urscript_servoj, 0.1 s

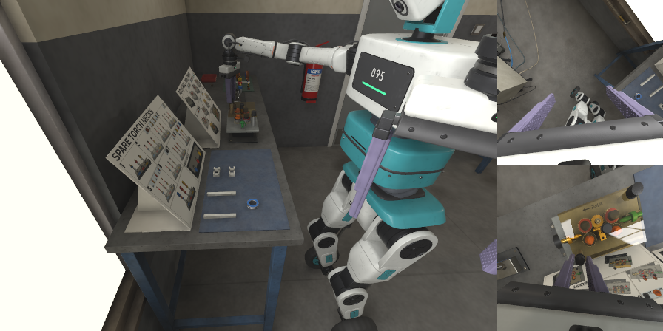R joints 75 67 -62 58 -102 99 -159, 474 -598 147, 0 0 -100, 54 84 0, 28. L joints 155 79 -121 118 -64 114 -89, 306 378 323, 0 0 -100, 76 -65 0, 128. Torso joints 389. Base. Camera 532 523 542, -11 -80 -59, -99 13 1
servoj([1.3175, 1.1690, -1.0906, 1.0099, -1.7868, 1.7203, -2.7758]) # right
rq_move(198) # right
servoj([2.7086, 1.3846, -2.1136, 2.0632, -1.1130, 1.9853, -1.5609]) # left
rq_move(0) # left
set_torso([0.389])
set_base([0.000, 0.000, 0.0000])

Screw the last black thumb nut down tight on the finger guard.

rq_move(214) # right
set_base([0.000, 0.000, 0.0004])
